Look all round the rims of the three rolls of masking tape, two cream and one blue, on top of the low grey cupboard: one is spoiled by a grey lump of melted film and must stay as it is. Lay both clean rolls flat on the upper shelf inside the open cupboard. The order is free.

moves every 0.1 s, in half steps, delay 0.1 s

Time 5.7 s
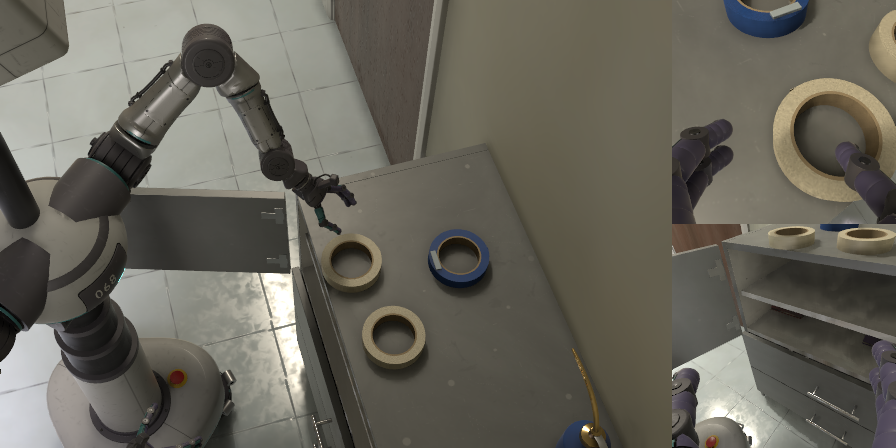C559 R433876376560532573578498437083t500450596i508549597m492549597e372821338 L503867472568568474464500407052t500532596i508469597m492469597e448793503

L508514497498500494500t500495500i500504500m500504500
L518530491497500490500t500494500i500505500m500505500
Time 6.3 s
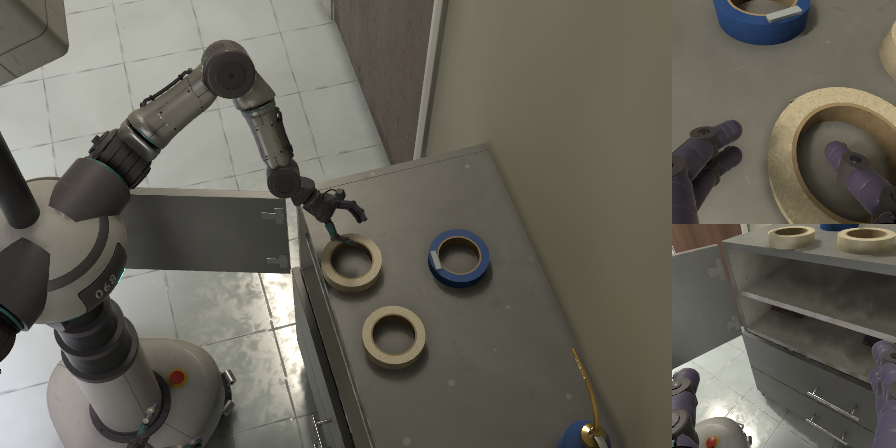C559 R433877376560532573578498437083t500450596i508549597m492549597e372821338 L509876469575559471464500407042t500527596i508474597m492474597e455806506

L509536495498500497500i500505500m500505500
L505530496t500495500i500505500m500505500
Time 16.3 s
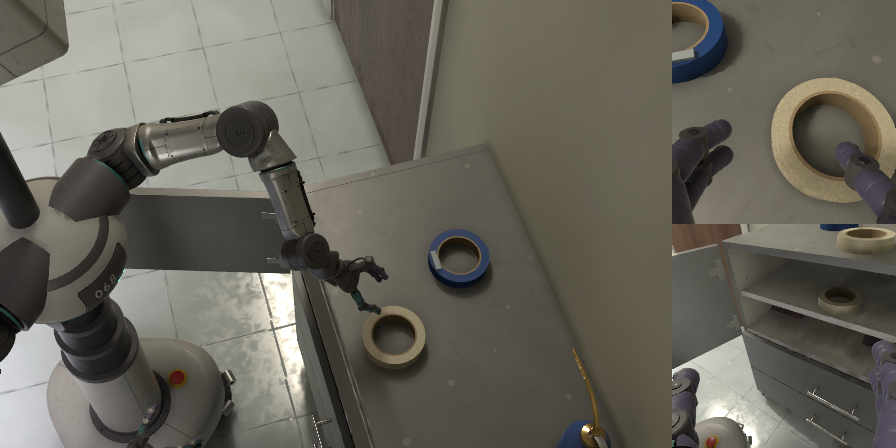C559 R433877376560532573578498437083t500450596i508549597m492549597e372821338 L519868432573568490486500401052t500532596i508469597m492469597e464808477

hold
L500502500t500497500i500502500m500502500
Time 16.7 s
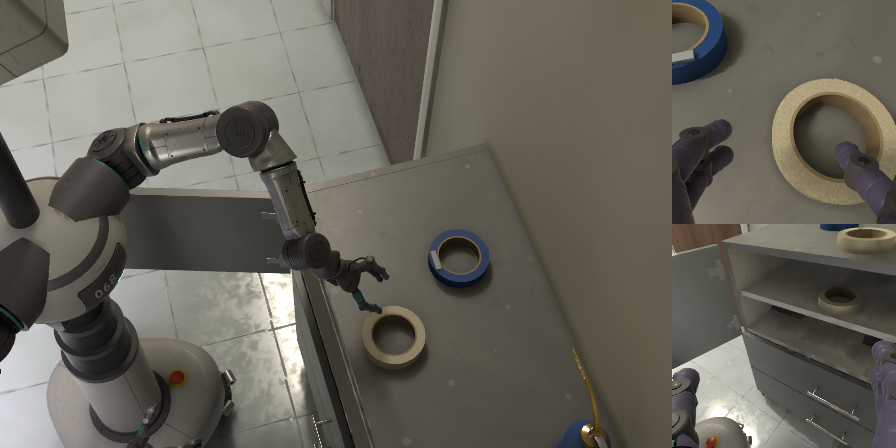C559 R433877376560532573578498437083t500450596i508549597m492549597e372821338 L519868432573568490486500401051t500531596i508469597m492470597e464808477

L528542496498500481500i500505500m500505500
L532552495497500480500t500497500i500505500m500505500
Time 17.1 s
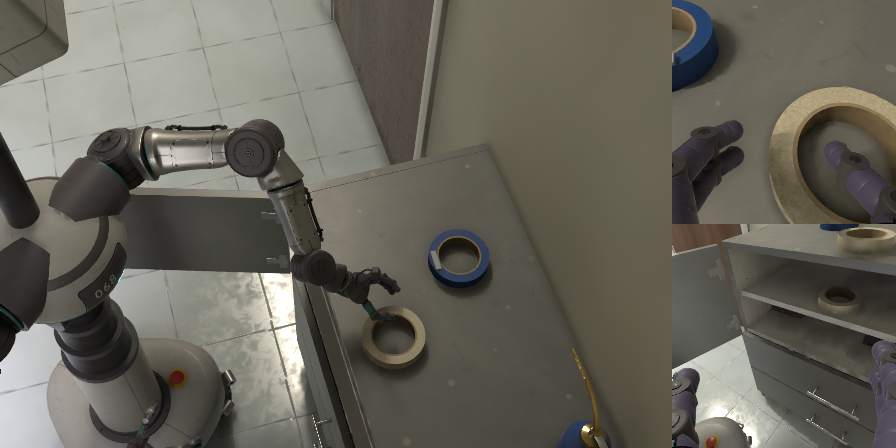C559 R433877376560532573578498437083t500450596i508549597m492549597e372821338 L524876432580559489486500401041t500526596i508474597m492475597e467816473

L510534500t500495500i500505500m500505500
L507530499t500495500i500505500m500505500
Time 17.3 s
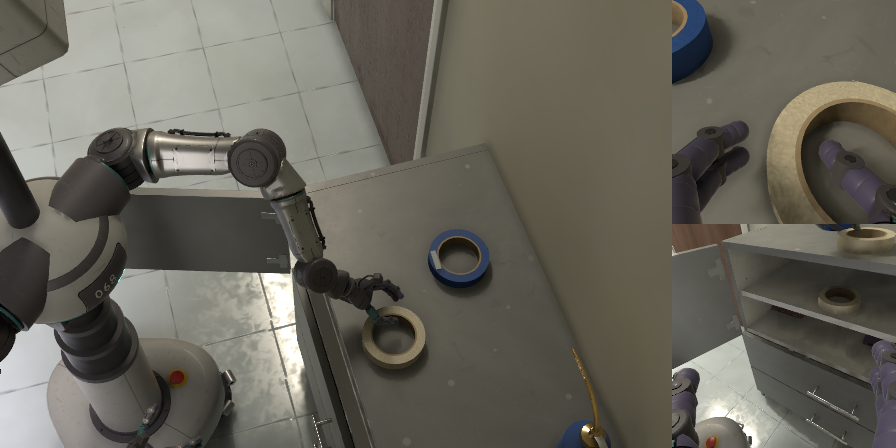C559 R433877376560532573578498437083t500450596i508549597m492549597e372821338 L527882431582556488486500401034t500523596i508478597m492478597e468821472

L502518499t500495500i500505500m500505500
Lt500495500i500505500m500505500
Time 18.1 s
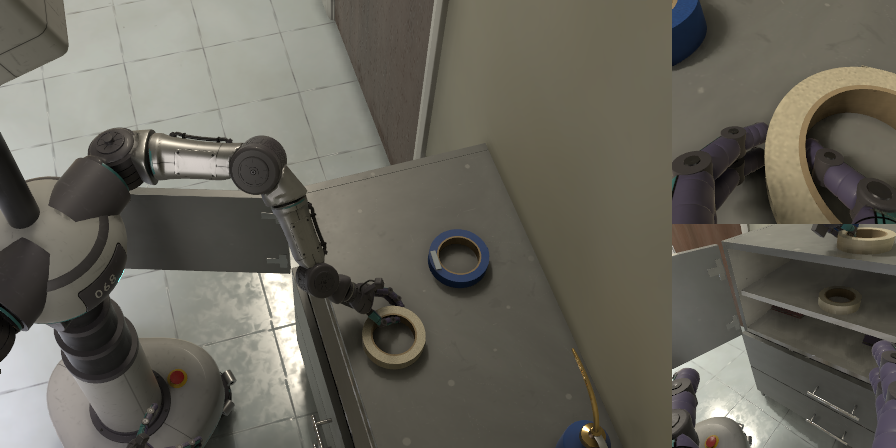C559 R433877376560532573578498437083t500450596i508549597m492549597e372821338 L527885431582556488486500401014t500513597i508488597m492487597e468824470

Lt500491496i500506497m500508497
Lt500476486i500518491m500521490
Lt500466472i500527482m500529482
Lt500466468i500529480m500531479
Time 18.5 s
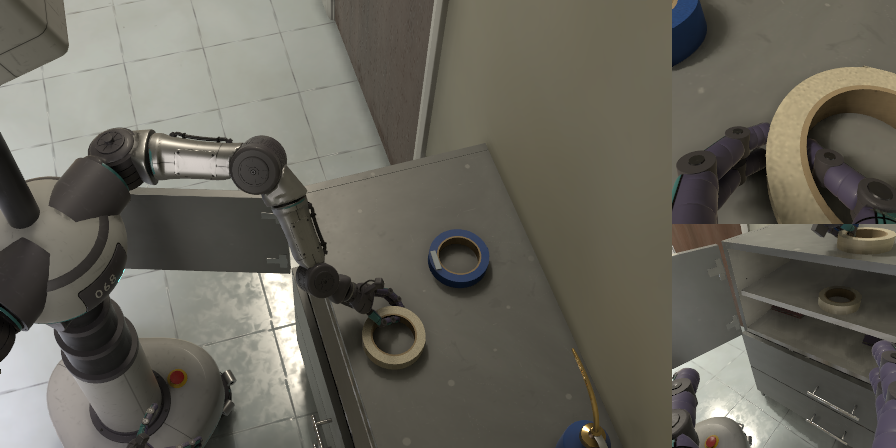C559 R433877376560532573578498437083t500450596i508549597m492549597e372821338 L527885431582556488486500401013t500513596i508490597m492488597e468824470

Li500529479
Lt500468470
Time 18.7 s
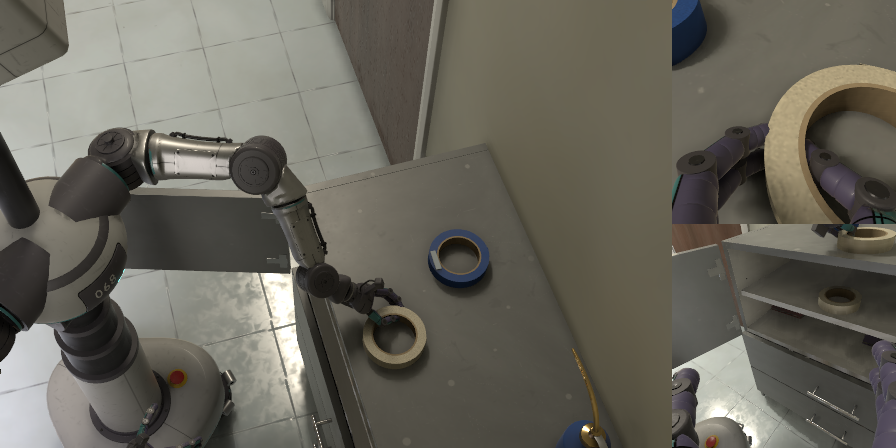C559 R433877376560532573578498437083t500450596i508549597m492549597e372821338 L527885431582556488486500401010t500510595i508490596m492489596e468824470

L500496500m500531479
L500480500t500469471
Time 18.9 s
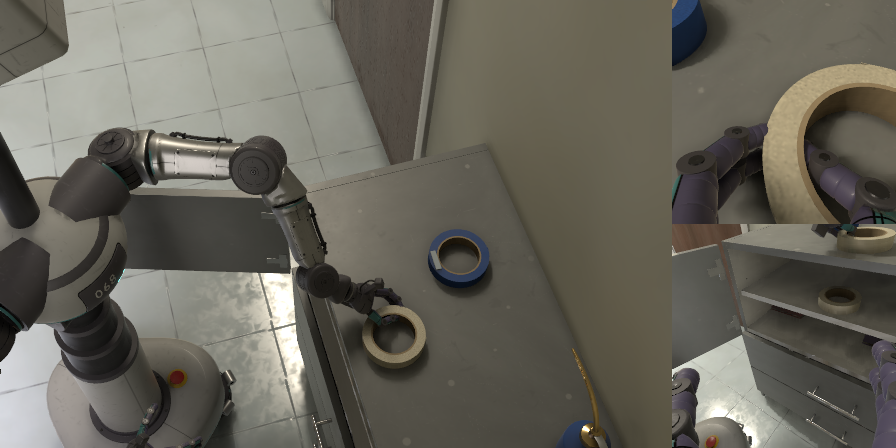C559 R433877376560532573578498437083t500450596i508549597m492549597e372821338 L527885431582556488486500401009t500510595i508490596m492489596e468824470

L498464501
L488456501500498500500
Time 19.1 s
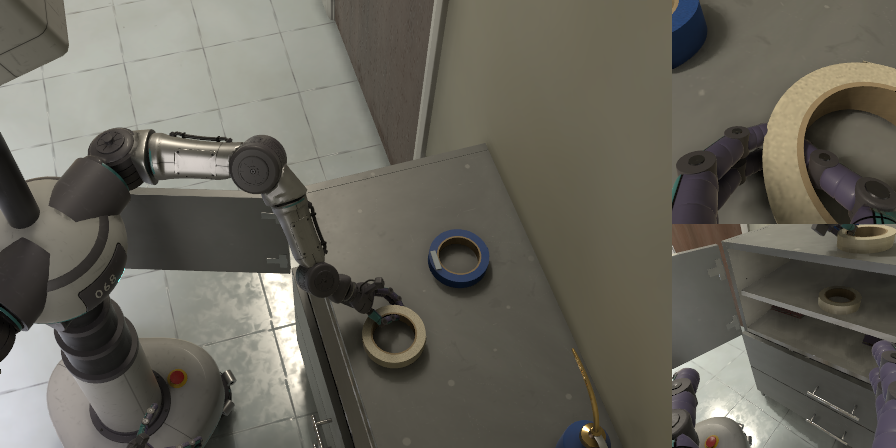C559 R433877376560532573578498437083t500450596i508549597m492549597e372821338 L527883431582556488486500401009t500510595i508490596m492489596e468823471

L477456503500496500500
L457470503500492500500
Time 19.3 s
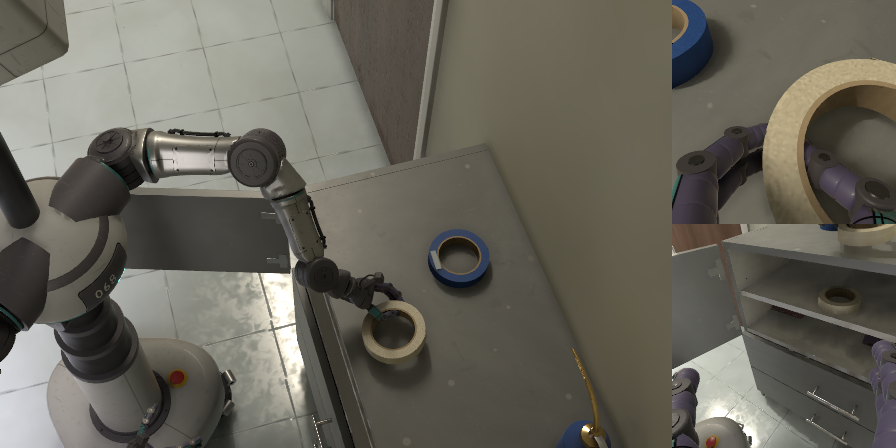C559 R433877376560532574578498437083t500450596i508549597m492549597e372821338 L526879431582556489486500401009t500509594i508490596m492489596e467820472

L437486503500488500500t500469472i500530478
L414496503500486500500
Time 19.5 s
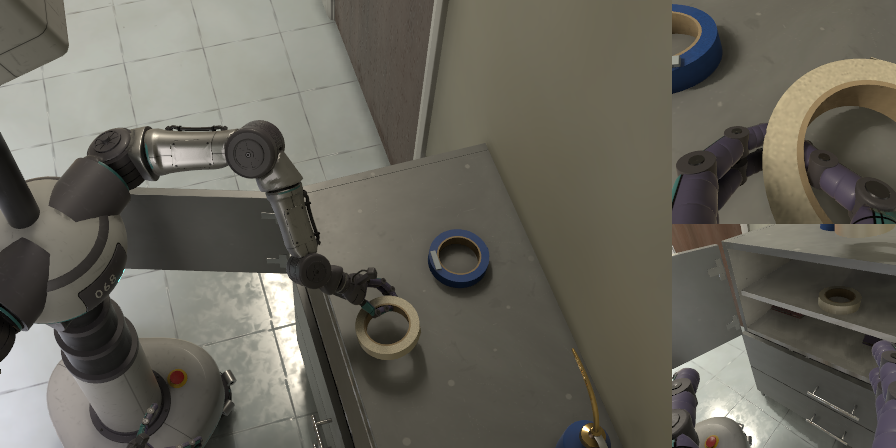C559 R433877376560532574578498437083t500450596i508549597m492549597e372821338 L522875432582556491489500401009t500509594i508490596m492489596e467816473

L400500504499484498500
L392504505499482498500
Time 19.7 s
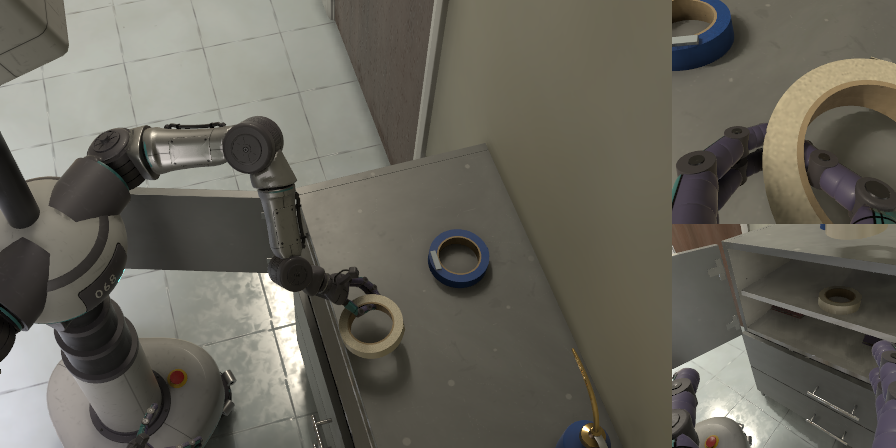C559 R433877376560532574578498437083t500450596i508549597m492549597e372821338 L513875432583556495494500400009t500509594i508490596m492489596e466814473

L392504505498480501500
L400504504498482501500
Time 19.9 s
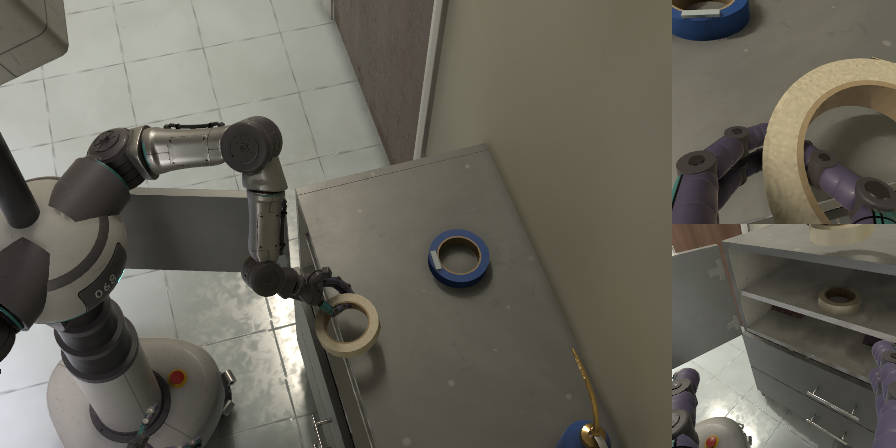C559 R433877376560532574578498437083t500450596i508549597m492549597e372821338 L502875433583555501501500400009t500509594i508490596m492489596e466812472

L410504504500484500500
L432504504500488500500
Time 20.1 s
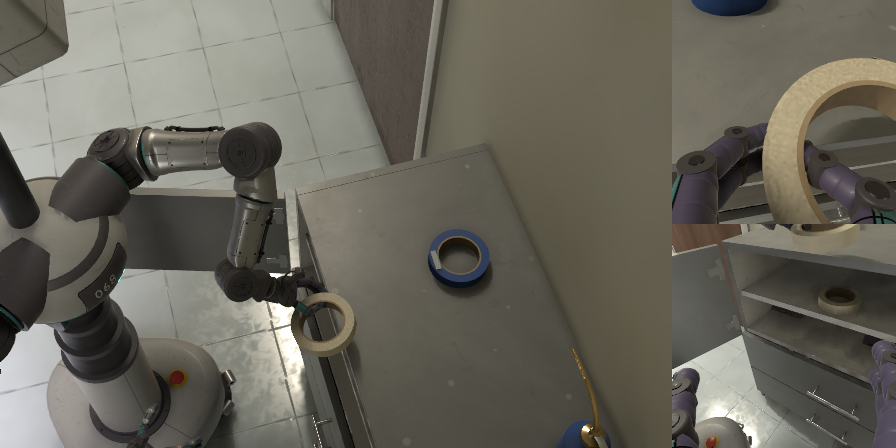C559 R433877376560532574578498437083t500450596i508549597m492549597e372821338 L491876433583556506507500400009t500509594i508490596m492489596e465812469

L455502504500492500500
L478500502
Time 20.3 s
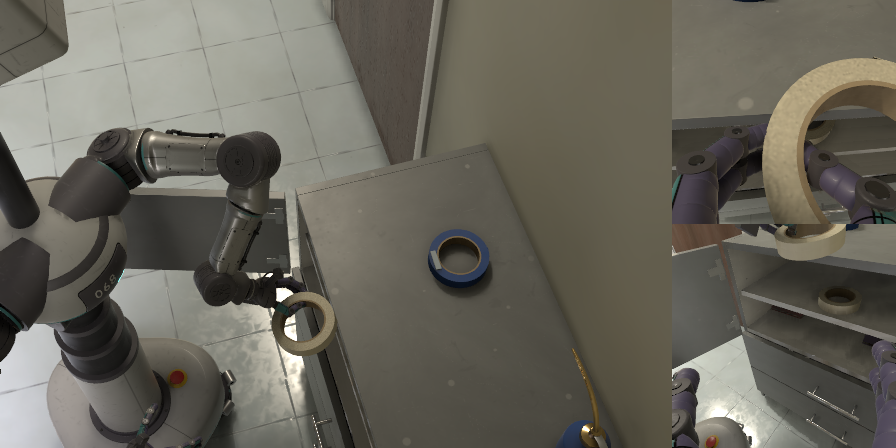C559 R433877376560532574578498437083t500450596i508549597m492549597e372821338 L483876434583556510512500401009t500509594i508490596m492489596e465813465

L493500501
hold
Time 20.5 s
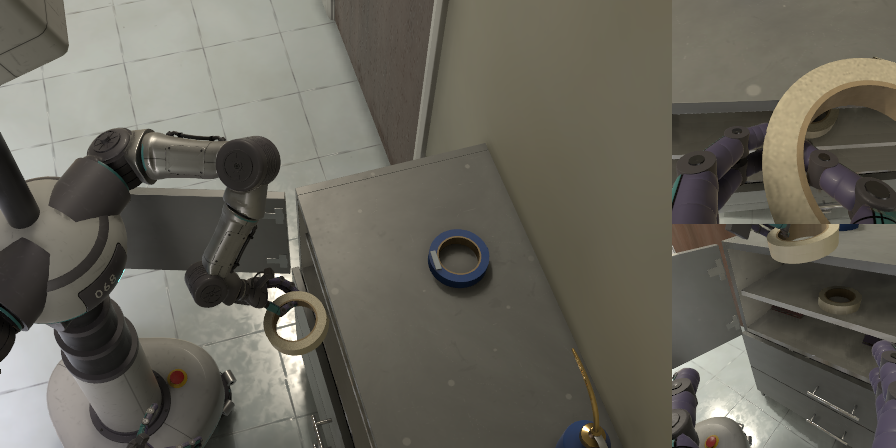C559 R433877376560532574578498437083t500450596i508549597m492549597e372821338 L480876434582556511513500401009t500509594i508490596m492489596e465813464

hold
L497512512
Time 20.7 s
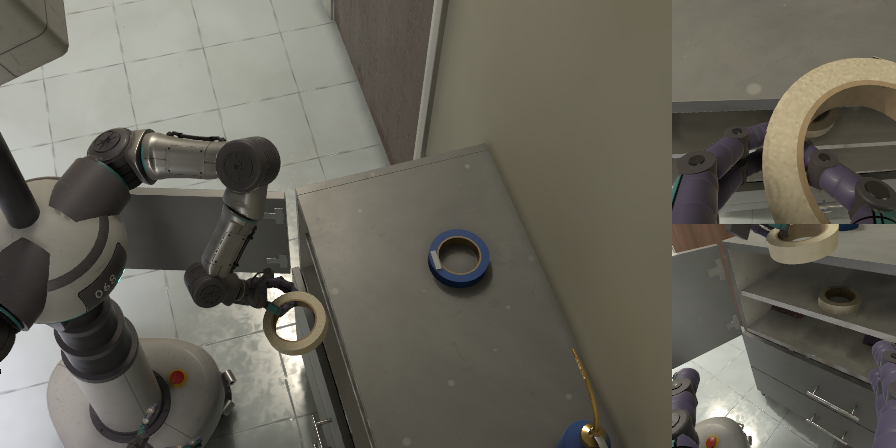C559 R433877376560532573578498437083t500450596i508549597m492549597e372821338 L480876434582556511514500401009t500509594i508490596m492489596e465813464

L491528527t500469473i500530477
L484548548501500502500e512538516
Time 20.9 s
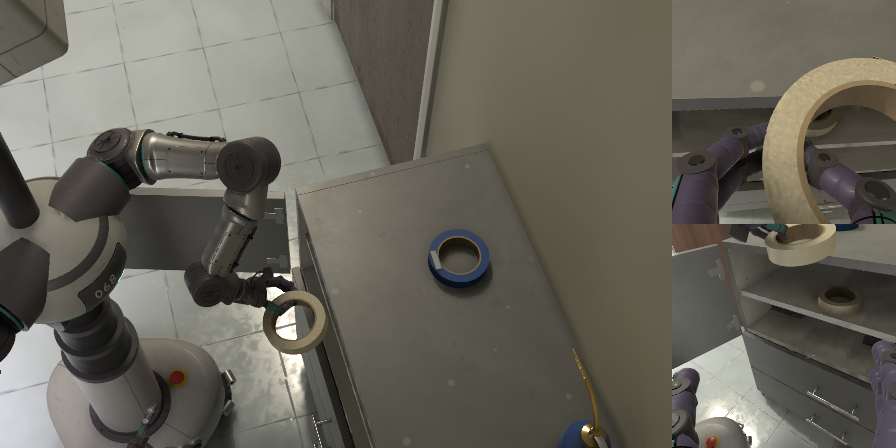C559 R433877376560532573578498437083t500450596i508549597m492549597e372821338 L480878436582556511514500401009t500509594i508490596m492489596e465814464

L481562563
L478572573
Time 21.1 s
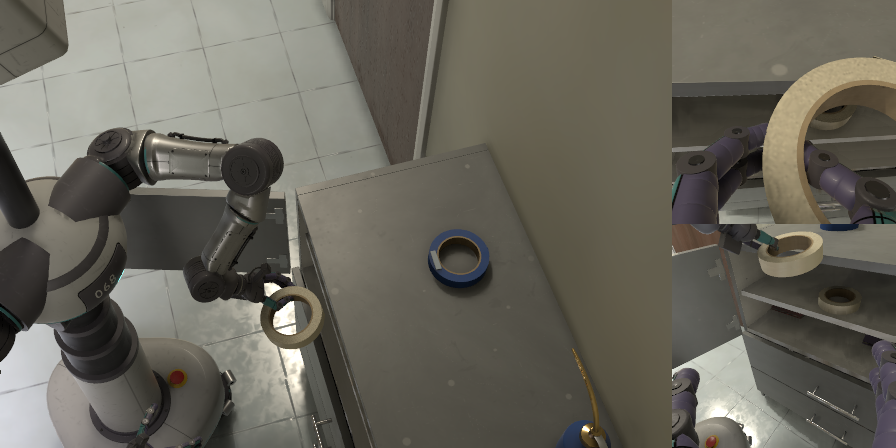C559 R433877376560532574578498437083t500450596i508549597m492549597e372821338 L478884441582556512514500401009t500509594i508490596m492489596e466818465

L479576574
L488580573500498500500
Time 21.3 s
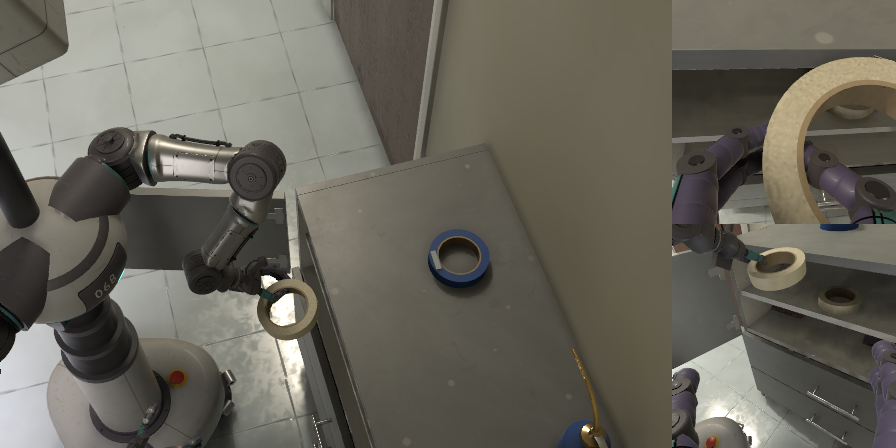C559 R433877376560532573578498437083t500450596i508549597m492549597e372820338 L476892449582556512514501401009t500509594i508490596m492489596e467824467

L500580568502494499500
L514580560502490499500
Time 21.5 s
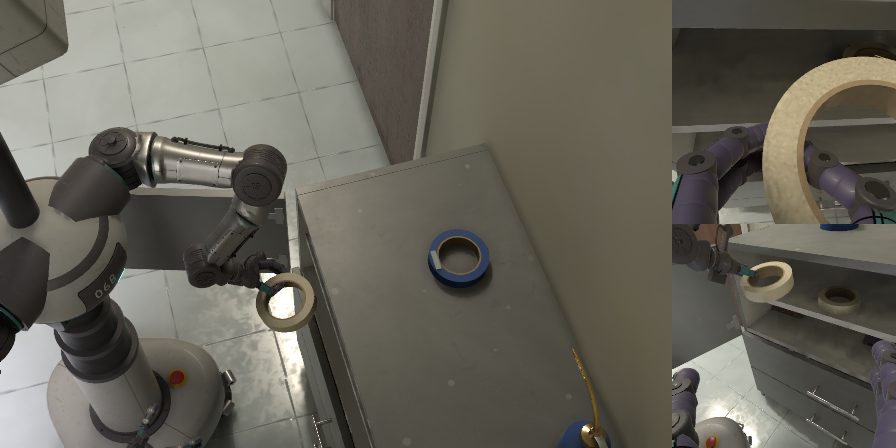C559 R433877376560532573578498437083t500450596i508549597m492549597e372820338 L475901457582556513515501401009t500509594i508490596m492489596e468831470

L526576550500486500500
L536568543500484500500
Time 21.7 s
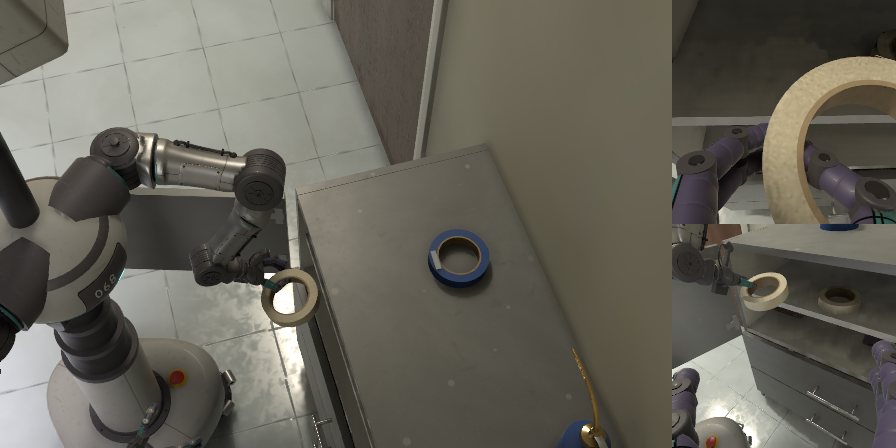C559 R433877376560532573578498437083t500450596i508549597m492549597e372820338 L477909463582555516519501402009t500509594i508490596m492489596e468838472

L545556536500484500500
L553538530
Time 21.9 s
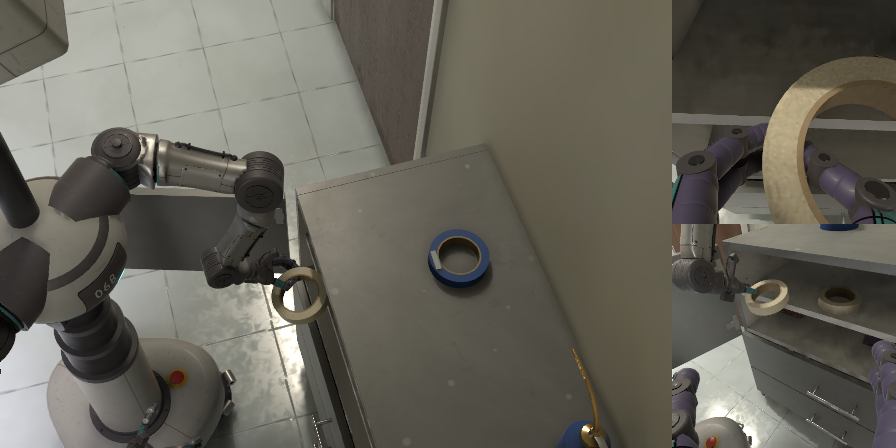C559 R433877376560532573578498437083t500450596i508549597m492549597e372820338 L480915466581555520523501403009t500509594i508490596m492489596e467842474

L557520524t500469474i500531476
L559506520498500501500
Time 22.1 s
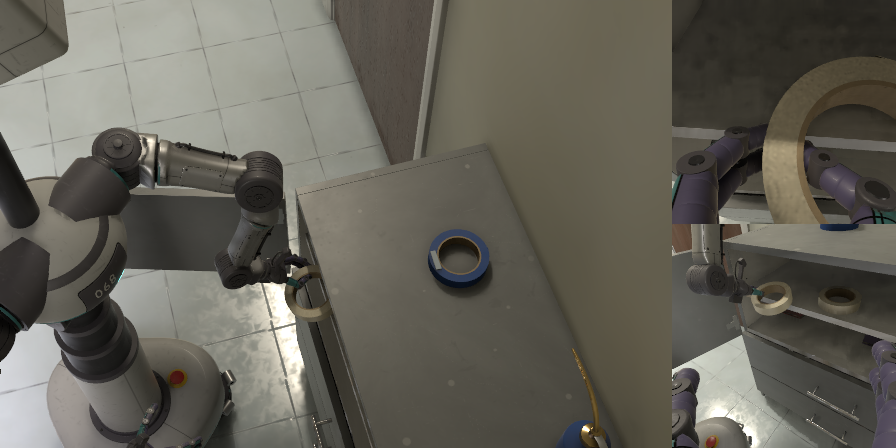C559 R433877376560532573578498437083t500450596i508549597m492549597e372820338 L487920471580555523527501404009t500510594i508490596m492489596e466845475

L559500517
L561500516
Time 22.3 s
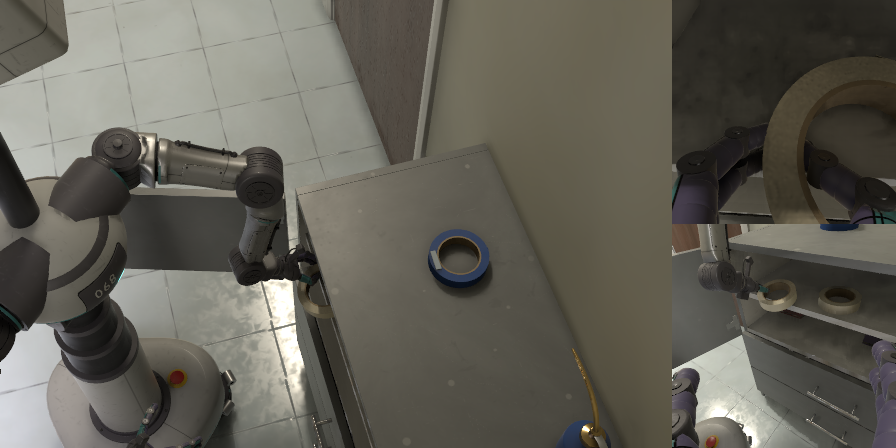C559 R433877376560532573578498437083t500450596i508549597m492549597e372820338 L492921472580556523527501404009t500510594i508490596m492489596e467844477

L561500516
L551502514
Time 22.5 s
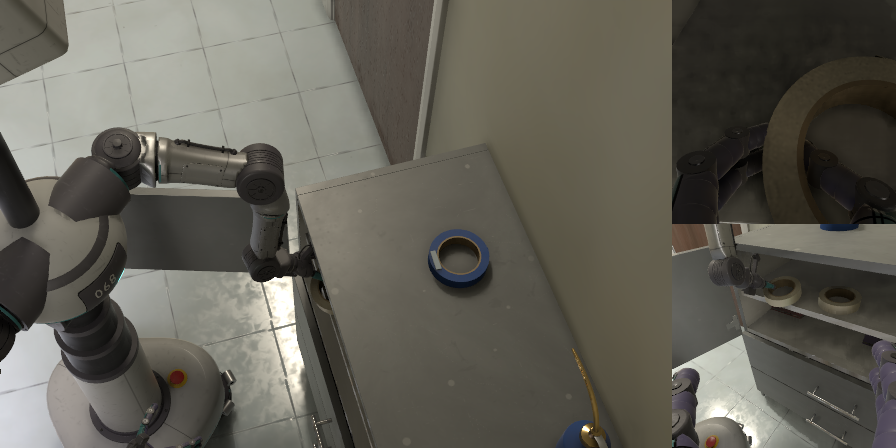C559 R433877376560532573578498437083t500450596i508549597m492549597e372820338 L500921474580556523527501404009t500510594i508490596m492489596e467843478

L539506511
L523510507
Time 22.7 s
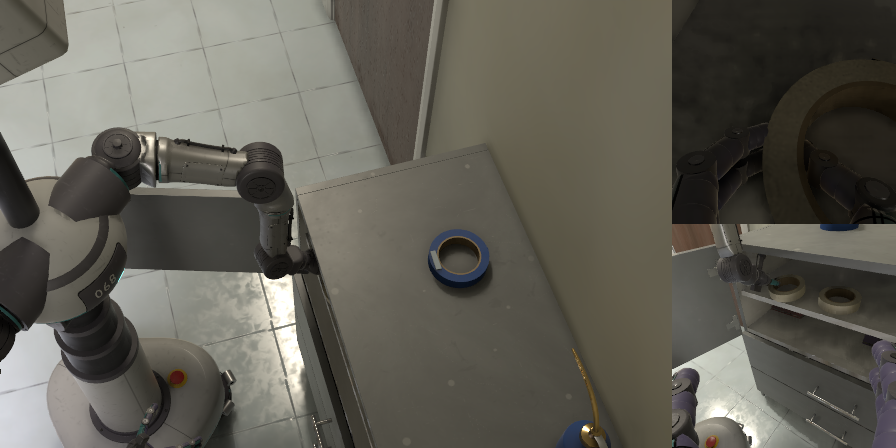C559 R433877376560532573578498437083t500450596i508549597m492549597e372820338 L505921476579556523527501404009t500510594i508490596m492489596e467843479

L512514503
L506510501
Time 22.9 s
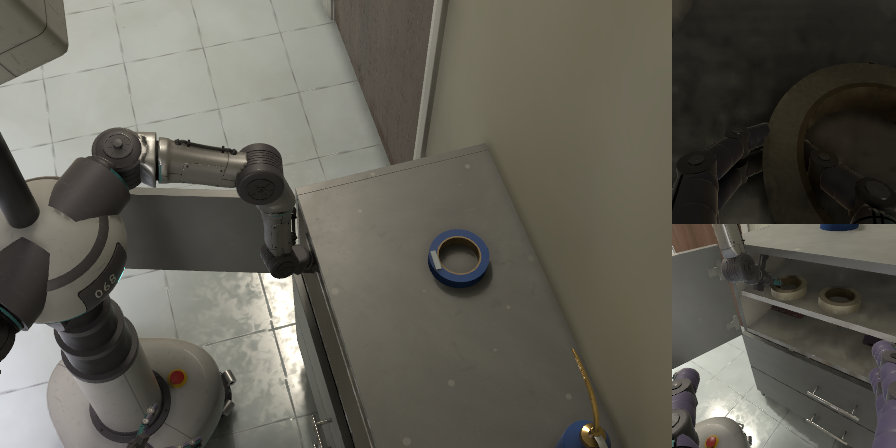C559 R433877376560532573578498437083t500450596i508549597m492549597e372820338 L507922476579556523527501404009t500510594i508490597m492489596e467844479

hold
Li500531474
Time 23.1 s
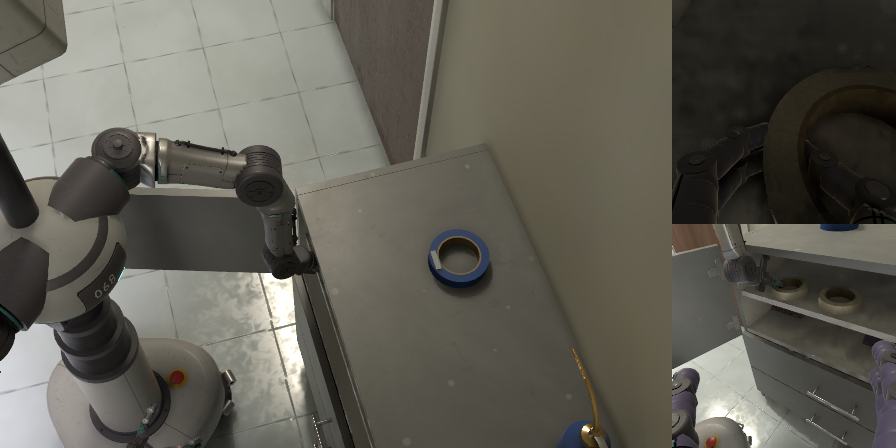C559 R433877376560532574578498437083t500450596i508549597m492549597e372820338 L508923476580556523527501404009t500510594i508490597m492489596e466845479

hold
Lt500475483i500526483m500524487
Lt500490496i500510496m500509497
L500502500t500501500i500499500m500500501
L500500500
L498500501500500497500m500499500
